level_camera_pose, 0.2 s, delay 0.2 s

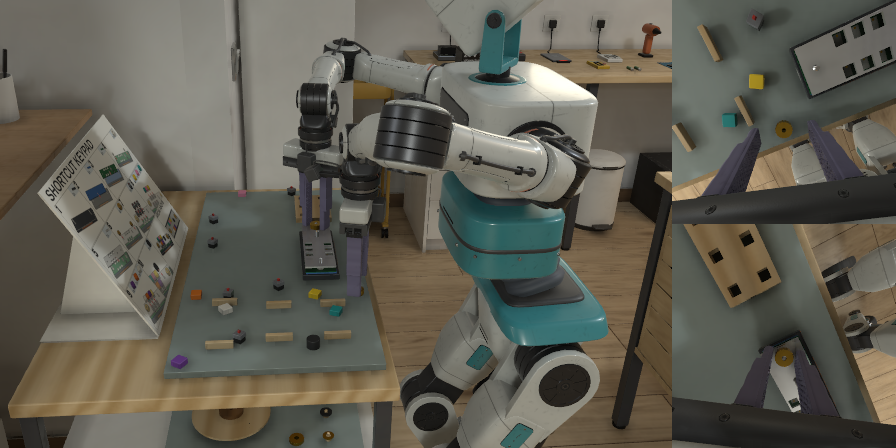R -36 596 1298, 0 100 0, 87 0 -49, 31. L 45 610 1080, 0 100 0, 18 0 98, 66. Base. Camera 653, 0 42 91, 100 -1 0
R491649575500600500587500451031 L511652520500600500518500598066 B500500500

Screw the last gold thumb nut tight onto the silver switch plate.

R491649575500600500586500450026 L511652520500600500518500598061
